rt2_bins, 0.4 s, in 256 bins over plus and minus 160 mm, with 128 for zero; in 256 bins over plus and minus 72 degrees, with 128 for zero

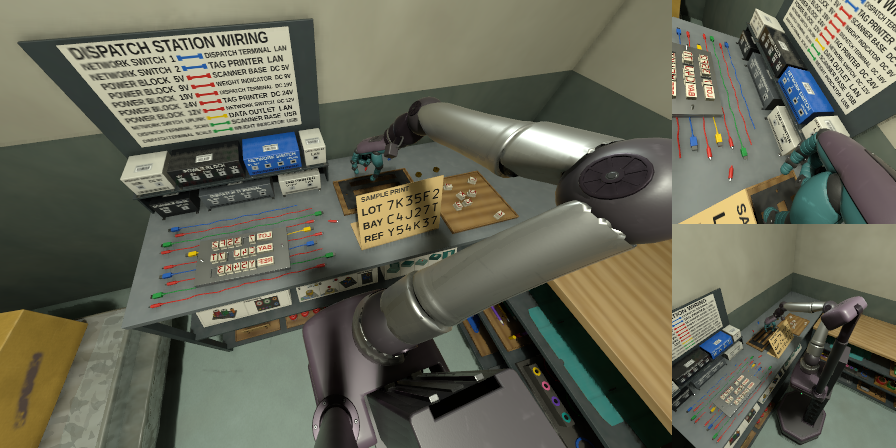R 466 -117 296, -1 3 -100, 78 63 1, 25, tips 15 19 124, 15 74 125, 6 43 74, -10 40 66, -22 39 60. Base. Camera 9 129 772, 54 -18 -82, -32 -95 0

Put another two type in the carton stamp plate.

0 124 39 129 128 128 76 189 128 128 128 128 128 128 128 128 128 128 128 128 128 128 128 128 128 128
